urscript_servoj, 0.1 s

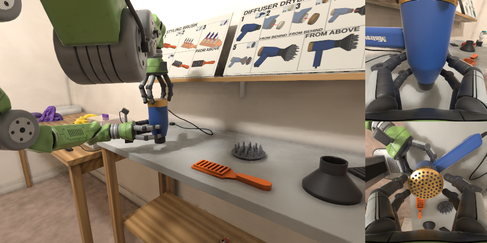R joints -38 34 61 17 57 -145 94, 523 141 209, 0 0 -100, 100 3 0, 72, tips 19 -44 146, 18 44 147, -18 44 147, -18 -44 147. L joints 25 -33 51 61 118 -85 13, 519 144 91, 70 -71 0, -71 -70 0, 68, tips 19 43 146, 18 -42 146, -18 -34 146, -18 35 146. Torso joints 740. Base. Camera -17 -416 293, 76 61 -22, 62 -78 -4
servoj([-0.6554, 0.5857, 1.0660, 0.2883, 1.0001, -2.5245, 1.6323]) # right
rq_move(109) # right
set_thumb([0.019, -0.044, 0.146]) # right
set_index([0.018, 0.044, 0.147]) # right
set_middle([-0.018, 0.044, 0.147]) # right
set_ring([-0.018, -0.044, 0.147]) # right
servoj([0.4446, -0.5698, 0.8891, 1.0598, 2.0640, -1.4755, 0.2250]) # left
rq_move(117) # left
set_thumb([0.019, 0.043, 0.146]) # left
set_index([0.018, -0.042, 0.146]) # left
set_middle([-0.018, -0.034, 0.146]) # left
set_ring([-0.018, 0.035, 0.146]) # left
set_torso([0.740])
set_base([0.000, 0.000, 0.0000])

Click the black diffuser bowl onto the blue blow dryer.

servoj([-0.6382, 0.5598, 1.1517, 0.2501, 1.0310, -2.5639, 1.6652]) # right
rq_move(98) # right
set_thumb([0.019, -0.047, 0.146]) # right
set_index([0.018, 0.047, 0.147]) # right
set_middle([-0.018, 0.047, 0.147]) # right
set_ring([-0.018, -0.047, 0.147]) # right
servoj([0.4441, -0.5723, 0.8899, 1.0632, 2.0646, -1.4732, 0.2214]) # left
rq_move(146) # left
set_thumb([0.018, 0.015, 0.141]) # left
set_index([0.020, 0.000, 0.134]) # left
set_middle([-0.016, 0.006, 0.131]) # left
set_ring([-0.016, -0.006, 0.131]) # left
set_base([0.000, 0.000, 0.0001])
